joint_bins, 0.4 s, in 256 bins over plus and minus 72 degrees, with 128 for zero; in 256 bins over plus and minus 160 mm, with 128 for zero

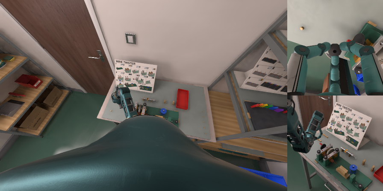R joints -25 13 92 31 -80 130, 436 223 147, 0 -1 -100, -24 -97 1, 23, tips 0 -20 152, 17 10 152, -17 10 152. Torso joints 834. Base. Camera 97 4 912, 50 3 -87, 7 -100 0

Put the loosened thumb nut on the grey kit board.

116 129 109 127 148 128 13 128 132 126 124 125 125 132 125 124 128 128 128 128
